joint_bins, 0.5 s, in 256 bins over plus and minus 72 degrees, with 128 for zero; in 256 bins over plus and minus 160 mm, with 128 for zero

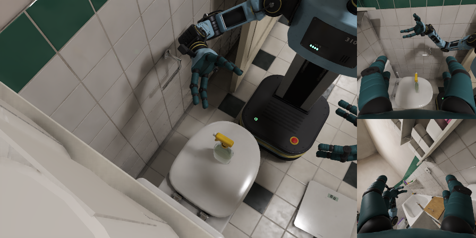R joints 23 46 6 117 -69 39 -84, 523 -207 1148, 59 76 27, 70 -32 -64, 112, tips 19 -66 131, 19 66 131, -19 66 131, -19 -66 131. L joints 63 39 -21 99 -63 80 -123, 468 92 1141, 5 -96 -27, -100 -4 -5, 112, tips 19 66 131, 19 -66 131, -19 -66 131, -19 66 131. Torso joints 560. Camera 850 -42 1806, -27 -27 -92, -57 82 -8

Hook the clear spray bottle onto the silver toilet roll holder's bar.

129 123 99 131 112 97 161 255 128 128 128 128 128 128 128 128 128 128 128 128 128 128 128 128 128 128 128 255 128 128 128 128 128 128 128 128 128 128 128 128 128
